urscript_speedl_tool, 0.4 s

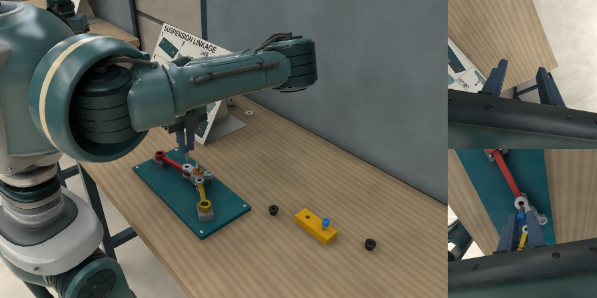R -101 562 786, 0 100 0, 80 0 60, 14. L -432 409 1011, 0 100 0, -100 0 4, 46. Base. Camera 687, 0 59 81, 100 1 0

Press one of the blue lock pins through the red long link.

speedl(in_tool([0.004, -0.004, 0.027, 0.00, 0.00, 0.00]), a=5) # right
rq_move(255) # right
speedl(in_tool([0.000, 0.000, 0.000, 0.00, 0.00, 0.00]), a=5) # left
rq_move(149) # left
set_base([0.000, 0.000, 0.000])
